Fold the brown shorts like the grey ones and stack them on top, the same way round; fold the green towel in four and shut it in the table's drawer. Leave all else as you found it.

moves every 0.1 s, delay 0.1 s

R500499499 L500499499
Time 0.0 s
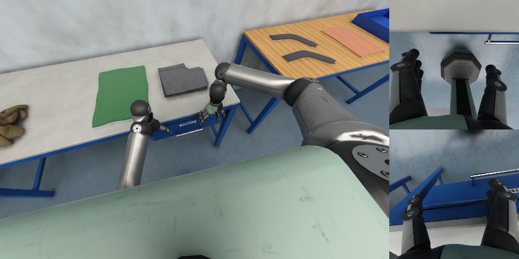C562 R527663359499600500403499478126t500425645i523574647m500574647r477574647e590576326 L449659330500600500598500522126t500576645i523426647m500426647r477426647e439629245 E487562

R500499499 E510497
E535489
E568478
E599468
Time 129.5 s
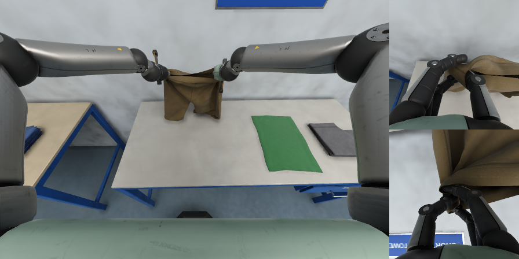C552 R536594423501552585400500501000t500498641i523488641m500512650r477488640e588522314 L458594424500552586600500500000t500498642i523514639m500487651r477514639e408523312 E500552

R500510480 L500509479498500500500
R500509480498500500500 L500509479
R500509479 L500509480499500500500
R501508480499500500500 L500508480498500500500
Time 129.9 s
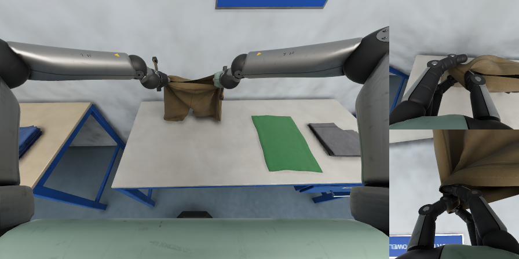C552 R536599415500554584400500501000t500498641i523488640m500512650r477488640e591523313 L458599415500554584600500499000t500498642i523514639m500487651r477514639e404524311 E500552

R501507480499500500500 L500507480
R500507480498500500500e502499499 L500506480499500500500
R500506481 L500506481499500500500
R500505482499500500500 L500505482498500500500
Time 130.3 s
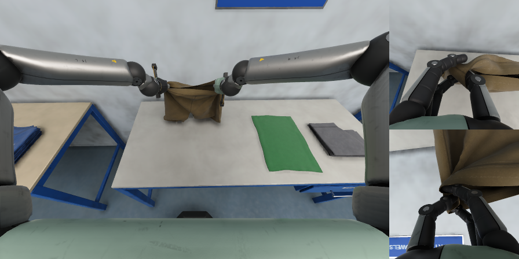C552 R536603407500556583400500501000t500498641i523488640m500512650r477488640e594522312 L458602407500556583600500500000t500498642i523514639m500487651r477514639e401524309 E500552

R500505483499500500500 L500505483
R500504484 L501503485
R501502490 L500502490
hold
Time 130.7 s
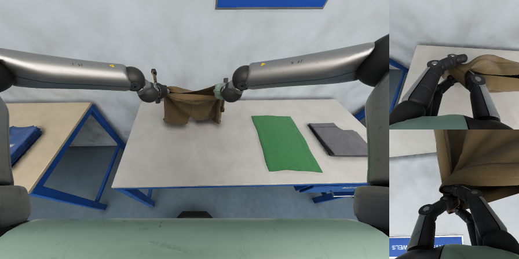C552 R536605401500557582400500500000t500498641i523488640m500512650r477488640e595523311 L458605401500557582600500500000t500498642i523514639m500487651r477514639e399524308 E500552

hold
hold
hold
hold
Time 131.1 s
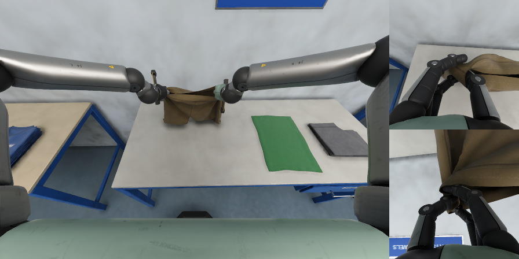C552 R536605400500557582400500501000t500498641i523488640m500512650r477488640e596523311 L458605401500557582600500500000t500499642i523514639m500487651r477514639e399524308 E500552

R500498498
hold
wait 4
Le497510501
Le490520499
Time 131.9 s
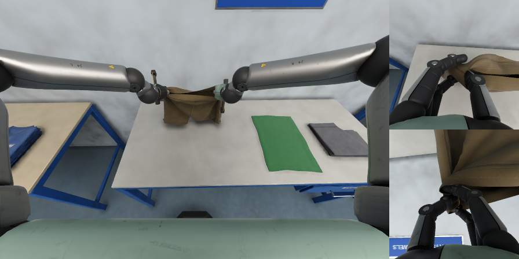C552 R536605400500557582400500501000t500498641i523488640m500512650r477488640e595523311 L458605401500557582600500500000t500498642i523514639m500487651r477514639e398525308 E500552

Le487529499
Le489530500
Le491528499
Le492528498
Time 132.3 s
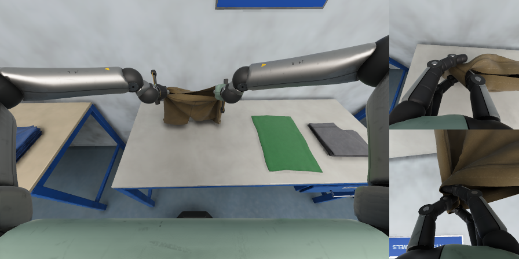C552 R536605400500557582400500501000t500498641i523488640m500512650r477488640e596523311 L458605401500557582600500500000t500498642i523514639m500487651r477514639e393537307 E500552

Le493528498
L500498498e494527498
Le495529497
R500500497 L500500497500500500500e498526497
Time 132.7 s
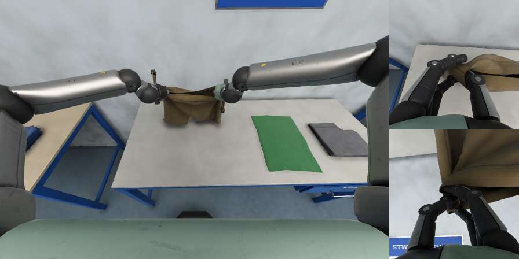C552 R536605400500557582400500501000t500498641i523488641m500512650r477488640e596523311 L458605401500557582600500499000t500498642i523514639m500487651r477514639e390549306 E500552

R500503493499500500500 L499503493
R501506489 L500505490499500500500
R501506488 L501506488
R501508487499500500500e498501501 L501507486
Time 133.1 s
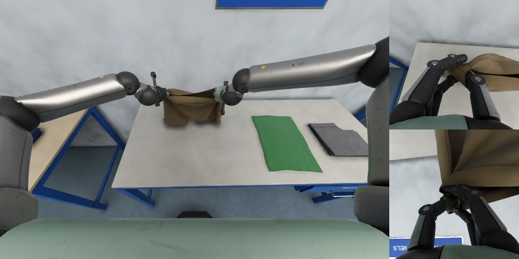C552 R536607397500558581400500500000t500498641i523488641m500512650r477488640e596524311 L458607397500558581600500500000t500498642i523514639m500487651r477514639e389553304 E500552

R501509486 L501508485499500500500
R500509485499500500500 L500509485
R500509484499500500500 L500510484499500500500
R500510483499500500500 L500510484498500501500
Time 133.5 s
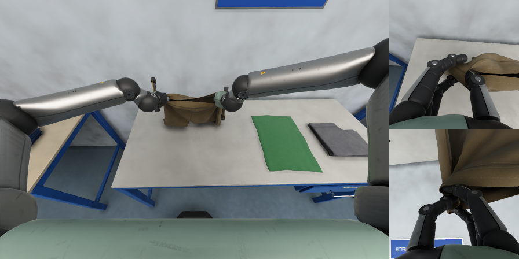C552 R536612391500560580400500500000t500498641i523488641m500512650r477488640e597524311 L458612391500559581600500500000t500498642i523514639m500487651r477514639e387555303 E500552

R500511483498500500500 L500510483
R501512482 L501511482498500500500
R501512481499500499500 L501512481
R500513480498500499500e504513501 L500513481498500500500
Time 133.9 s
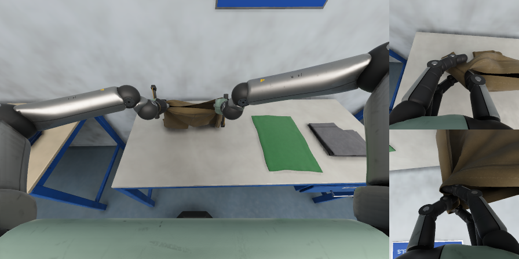C552 R536617384500561579400500500000t500498641i523488641m500512650r477488640e598526311 L458616385500561579600500500000t500498642i523514639m500487651r477514639e386556302 E500552

R500514480498500500500e506517501 L500514480
R501514481 L500513480498500500500
R500514479498500500500 L500515478
R500515479 L500515478498500500500
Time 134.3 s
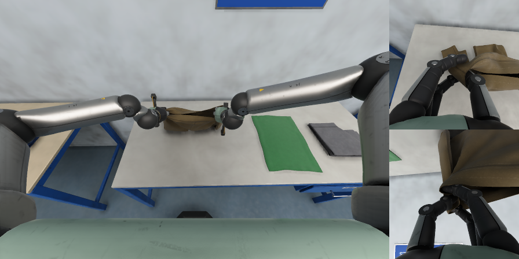C552 R536624375500564577400500500000t500499641i523488641m500512650r477488640e599533312 L458624375500564577600500500000t500498642i523514639m500487651r477514639e384560299 E500552

R500515478498500500500 L500515478498500500500
R500516478 L500516478498500500500
R500516478498500500500 L501516478498500500500
R500517478e495509503 L501516478498500500500
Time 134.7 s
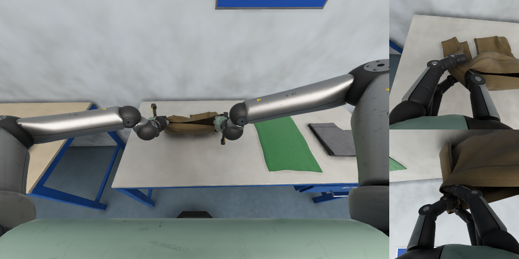C552 R536631366500566575400500500000t500499641i523488641m500512650r477488640e599538313 L458632366500566575600500500000t500497642i523514639m500487651r477514639e383563297 E500552

R500517477498500500500 L500516478498500500500
R500517477498500499500 L500517477498500500500
R500516478498500499500 L501517477498501500500
R500517477498500500500 L500517478498500500500
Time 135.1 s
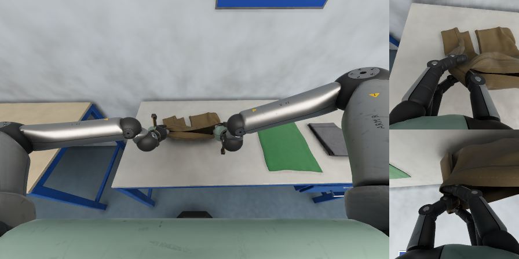C552 R536639356501568573400501500000t500499641i523488640m500512650r477488640e597543314 L458639357501568573600500499000t500498642i523514639m500487651r477514639e381567295 E500552

R500517477498500500500 L500517478498500500500
R500518478498500500500e494513503 L501517477498500500500
R500518478498500500500e494513503 L501517478498500500500
R500517478498500500500e495515501 L500517478498500500500
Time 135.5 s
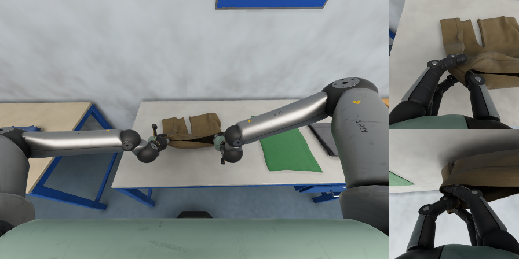C552 R536648347500570571400500500000t500499641i523488640m500512650r477488640e595550315 L458648347500571571600500500000t500498642i523514639m500487651r477514639e380569293 E500552

R501517478498500500500e496515501 L500517479498501500500
R501517479498500500500e496514501 L501517479498501500500
R500517479498500500500 L501517479498500500500
R500516480498500500500 L501516480498500500500
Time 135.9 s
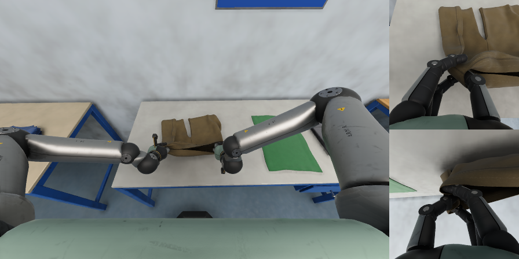C552 R536656338500573569400500500000t500499641i523488640m500512650r477488640e594557315 L458656339500573569600500499000t500497642i523514639m500487651r477514639e381568294 E500552

R500515481 L501516481498500500500
R500515480498500500500 L500515481
R500515481e495514499 L500515481498500500500
R501514482499500500500e494513499 L501514482
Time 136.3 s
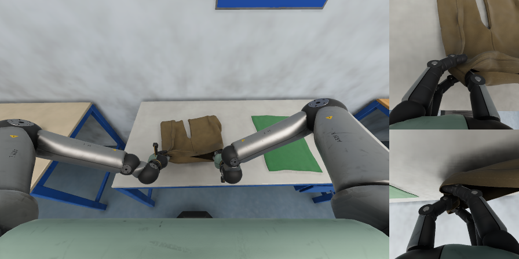C552 R536662331500574567400500500000t500499641i523488640m500512650r477488640e593563314 L458662332500574567600500499000t500498642i523514639m500487651r477514639e384566298 E500552

R500513482499500500500e495513499 L500514481499500500500
R500512483499500500500e495513498 L500513483499500500500
R500512485499500500500e495511498 L501513484e512504508
R500511485499500500500e496510498 L500512485499500500500e499517494
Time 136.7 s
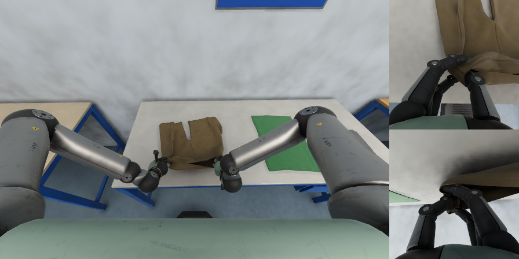C552 R536669324500575566400500500000t500499641i523488640m500512650r477488640e591571313 L458669324500576565600500499000t500498642i523514639m500487651r477514639e393565306 E500552

R500509486499500500500e496508499 L499510486499500500500e490528483
R499508486e495507499 L497509488499500500500e492525484
R499509487499500500500e494507499 L498506491e498514491
R500509488e494506500 L499502496500500500500e499505497
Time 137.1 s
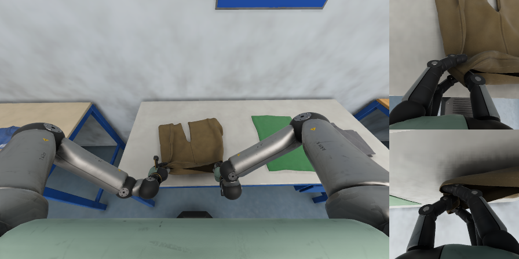C552 R536673318501576565400500501000t500499641i523488641m500512650r477488640e590576312 L458673320500577564600500499000t500498642i523514639m500487651r477514639e392574302 E500552

R501505493e496502500
Re497499500
R500499498
L500499498
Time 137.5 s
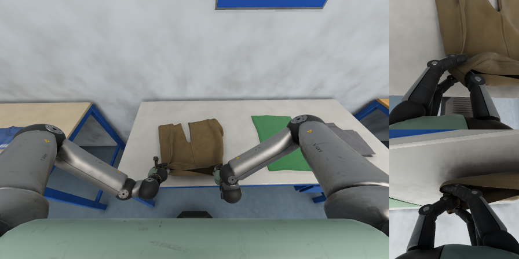C552 R536675317500576564400500501000t500499641i523488641m500512650r477488640e589577312 L457673319500577564600500500000t500498642i523514639m500487651r477514639e391574301 E500552

hold
hold
R501499499 L501499498
hold
R501499499
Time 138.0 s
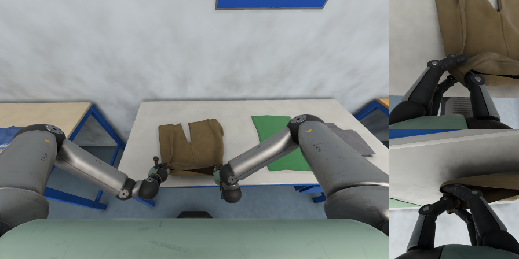C552 R536675317500576564400500501000t500499641i523488641m500512650r477488640e589576312 L458673319500577564600500500000t500497642i523514639m500487651r477514639e391574301 E500552

hold
hold
hold
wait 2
R501500498499500500500 L501501497499499499500t500481487
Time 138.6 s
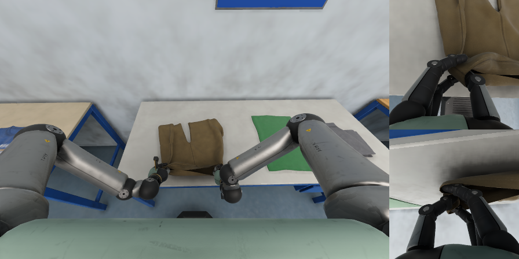C552 R536675317500577564400500501000t500499641i523488641m500512650r477488640e588576313 L458673319500577564600500500000t500498642i523514639m500487651r477514639e391574302 E500552

R501501498498499499500t500512492i500504501m500479490r500504501 L500502497498498497500t500487490i500493502m500523489r500494502e481506481
R500501497498499499500t500495500i500517504m500496495r500517505 L498503497496497495500t500505499i500483505m500506494r500483505
R500502497498499499500t500479503i500530505m500510497r500530506 L497503497496497495500t500522502i500471506m500492495r500471506
R501502498497499499500t500475504i500525504m500512497r500525504 L497504496496497495500t500525503i500469506m500489496r500469505
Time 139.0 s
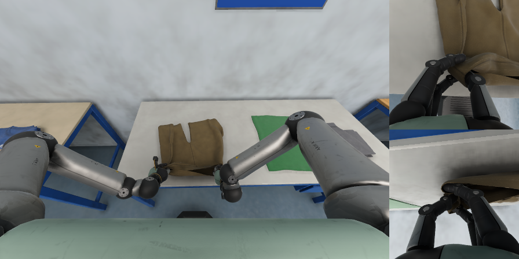C552 R537676316500578563400501500000t500498641i523493642m500512650r477493642e587574314 L458674319502579561600496503000t500498642i523509641m500487650r477509641e385577294 E500552

R501502498497499499500t500475504i500519502m500513498r500519502 L498504497495497495500t500529503m500487498r500477503
R501502498498499499500t500487502i500512501m500507499r500512501 L498504498496497496500t500522499i500486502m500493500r500486502
R501502498498499500500t500495501i500508501m500503500r500508501 L498503498497497496500t500516496
Re499492502 Lt500509497r500497500
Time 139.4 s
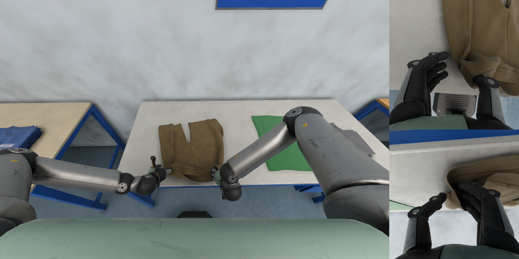C552 R537677316501580559400502498033t500474645i523521646m500524646r477520646e583570316 L456676318504583556599489509035t500529645i523479647m500476646r477478647e377580284 E500552

Rt500501500 Lt500504498
R501499499m500499500 Lt500500499
Lt500498501
Lt500496501
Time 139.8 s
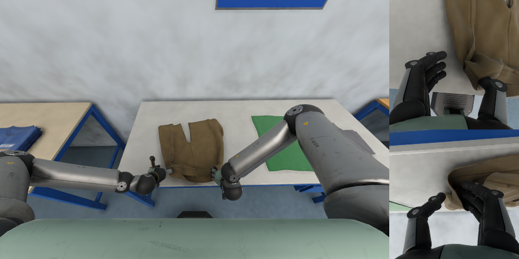C552 R537678316500581559400502497033t500474645i523524647m500524646r477523647e584569316 L456677318505584555599488510040t500534642i523477647m500476646r477477646e377580283 E500552

Lt500495502
Lt500494502
Lt500494501
Lt500495501
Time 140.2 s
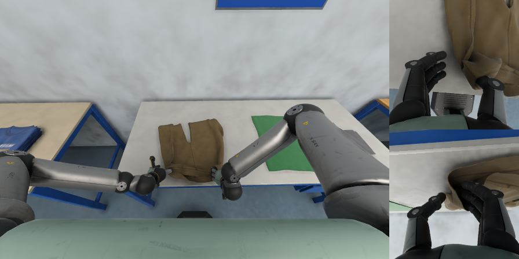C552 R537678316500581559400502497032t500474645i523524647m500524646r477523647e584569316 L456677318505584555599488510035t500528644i523477647m500476646r477477646e377580283 E500552

Re516506492 Lt500496501
Re529512485
Re529511484
R501499498500500500500e524508486
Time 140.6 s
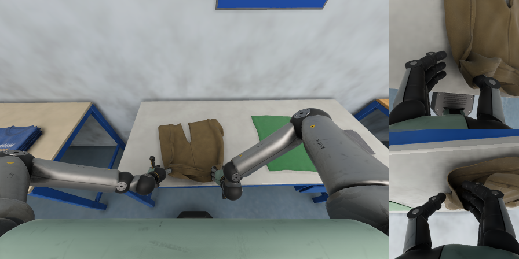C552 R537677316500581559400502498032t500474645i523524647m500524646r477523647e595574311 L456676318505584555599488509030t500524645i523477647m500476646r477477646e377580283 E500552

R500499498e520506487
Re517505489
Re516505489 Lt500501500
R500499498e511501492 L499499497499500499500
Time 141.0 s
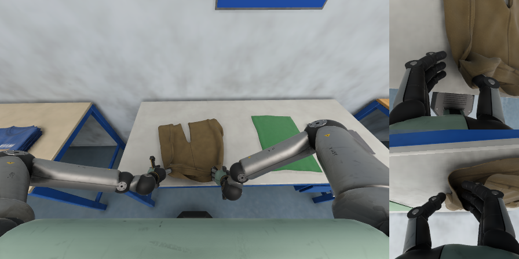C552 R537677316501581559400502498032t500474645i523524647m500524646r477523647e604578305 L456677318505584555599488510030t500523645i523477647m500476646r477477646e377581283 E500552

R500499495500499501500e503496499 L499499494499499498500t500502500
R500499493499499501500e497494505 L499500492500498498500
R500499492499499501500e495494506 L499500491500498497500t500502500
R500500492499499501500e495493506 L498500490499498497500
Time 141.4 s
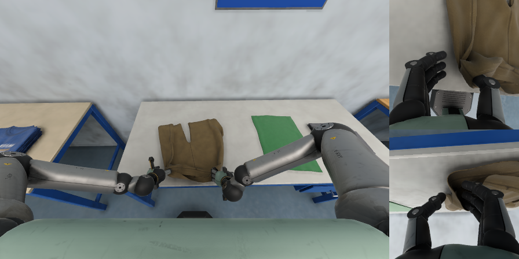C552 R537677314499582558400502497032t500474645i523524647m500524646r477523647e604576305 L456677316506584554598486512031t500525645i523477647m500476646r477477646e376580282 E500552

R500500491499498501500e495492506 L498500489499497497500
R500500490499498501500e494493506 L498500488499497496500
R501500490498499501500e493494507 L497500488499497496500
R501499490498499502500e492490508 L497500488499497496500
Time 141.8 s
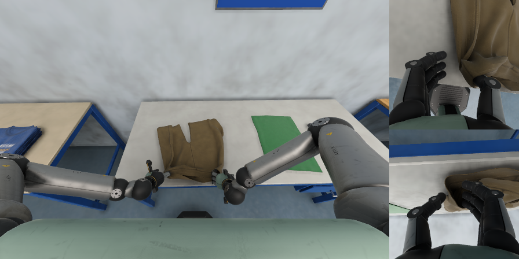C552 R537678310497583556400500495032t500474645i523524647m500524646r477523647e601573308 L455677312508585553597481516032t500526645i523477647m500476646r477477646e374580279 E500552

R501499489e491491509 L497499488499497495500
R500501487498498501500e501497501 L496499487499497495500
R501501487497498501500e521506486 L496499486499497495500
R504500489498498501500e530511478 L496499486499496496500
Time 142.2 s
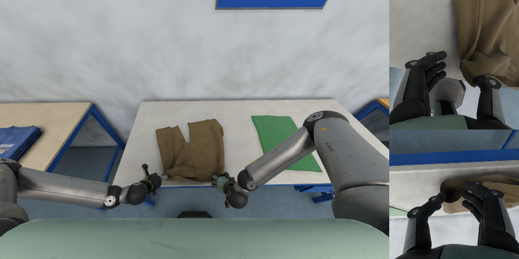C552 R537678305494584554400498492032t500474645i523524647m500524646r477523647e603572307 L453677307512585552594474521033t500526645i523477647m500476646r477477646e372579275 E500552

R505499489498498502500e523508482 L496499486498496496500
R503497488496498501500e524508479 L496498486496495495500t500499500
R501495487494497500500e535513465 L495496485493493496500
R503493488493496499500e539516455 L494493485491492496500
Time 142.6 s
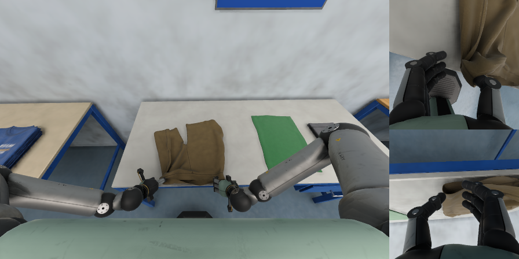C552 R538677301492587549401496490032t500474645i523524647m500524646r477523647e615577296 L451677301514587548590469530032t500526645i523477647m500476646r477477646e368577272 E500552

R505491489493496499500 L494491485491492497500
R507490490493497498500 L494490487491492497500
R508489492493497498500 L494490490491492497500
R509488496493497498500 L492490493491491497500
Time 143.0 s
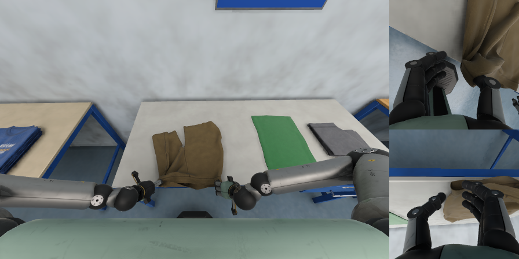C552 R539673296491592538401497485032t500474645i523524647m500524646r477523647e624584282 L448673296512592538584470545032t500526645i523477647m500476646r477477646e365571270 E500552

R509488498493495497500 L492489496491489498500
R510488499494492496500 L492488498492486499500
R511487499495490496500 L492487500493484499500
R512486500495490496500e502480511 L492486500494484499500t500499499
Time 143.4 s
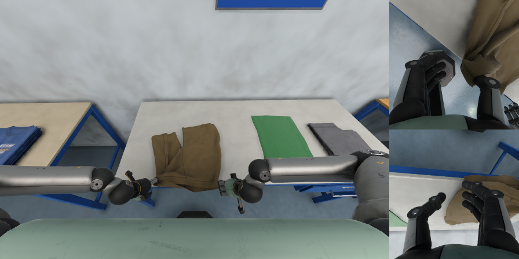C552 R544668295491595529403499475032t500474645i523524647m500524646r477523647e624580284 L445668294509595529573474563032t500526645i523477647m500476646r477477646e366567274 E500552

R512486500495491497500e503478509 L491486500494484500500
R511486500495491497500e505482504 L490486500494485500500
R512485500495490496500 L490485502494485500500
R512485501495491497500 L490485502494485500500
